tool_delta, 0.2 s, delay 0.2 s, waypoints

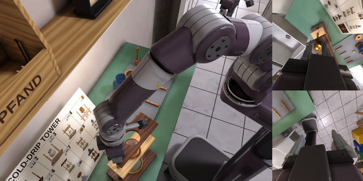R 447 625 937, 0 100 0, 67 0 74, 94. L -56 660 261, 0 100 0, -21 0 98, 35. Base. Camera 959, 1 79 61, 100 -1 0

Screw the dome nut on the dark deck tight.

R500500500500500500500 L500500500500500399500 B500499499
